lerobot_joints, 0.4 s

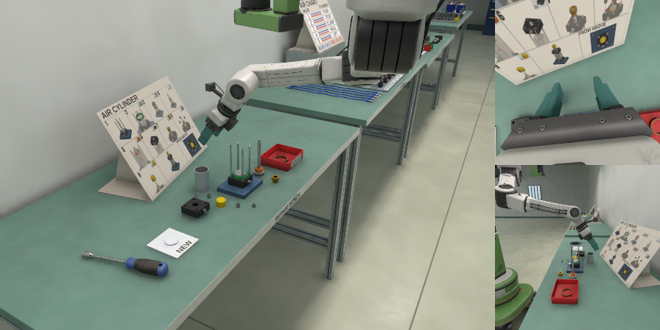R joints 59 70 -98 79 -118 45 10, 951 -103 150, 57 11 -82, 28 -96 6, 59. Torso joints 570. Base. Camera -52 676 684, 65 -61 -45, -68 -73 1
{"j1.pos": 58.9, "j2.pos": 69.8, "j3.pos": -97.6, "j4.pos": 78.6, "j5.pos": -118.4, "j6.pos": 44.7, "j7.pos": 10.4, "grip.pos": 63, "t1.pos": 570.3, "forward.pos": 0.0, "left.pos": 0.0, "turn_left.pos": 0.0}

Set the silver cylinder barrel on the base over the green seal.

{"j1.pos": 45.8, "j2.pos": 74.9, "j3.pos": -98.7, "j4.pos": 71.4, "j5.pos": -105.7, "j6.pos": 65.5, "j7.pos": 9.9, "grip.pos": 63, "t1.pos": 570.5, "forward.pos": 0.1, "left.pos": 0.1, "turn_left.pos": 0.0}
